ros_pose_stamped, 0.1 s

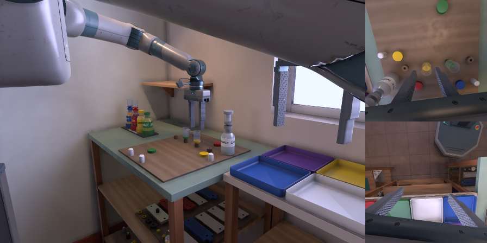R 541 -325 252, 0 0 -100, 0 100 0, 128. L 624 281 111, 0 0 -100, -21 98 0, 53. Base. Camera 133 -619 374, 41 88 -23, 90 -43 -3
right_pose: {position: {x: 0.5407, y: -0.3251, z: 0.2519}, orientation: {x: 0.000, y: -1.000, z: -0.001, w: 0.001}}
right_gripper: {position: 0.1280}
left_pose: {position: {x: 0.6242, y: 0.2810, z: 0.1110}, orientation: {x: 0.106, y: -0.994, z: -0.001, w: 0.001}}
left_gripper: {position: 0.0530}
base: {forward: 0.0000, left: 0.0000, turn_left: 0.000}

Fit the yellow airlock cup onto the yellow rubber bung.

right_pose: {position: {x: 0.5409, y: -0.3251, z: 0.2517}, orientation: {x: 0.000, y: -1.000, z: 0.000, w: 0.000}}
left_pose: {position: {x: 0.6233, y: 0.2819, z: 0.0801}, orientation: {x: 0.106, y: -0.994, z: 0.000, w: 0.000}}
